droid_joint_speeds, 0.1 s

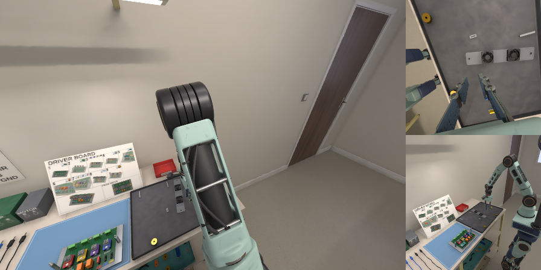R joints -8 30 -16 120 15 33 71, 442 -38 95, 0 1 -100, 100 -1 0, 31. Torso joints 441. Base. Camera 1 95 741, 78 -38 -51, -44 -90 0

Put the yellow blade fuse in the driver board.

[0.57, 0.13, 0.02, -0.27, -0.02, 0.13, -0.50, 0.76, -0.014, 0.000, 0.000, 0.00]
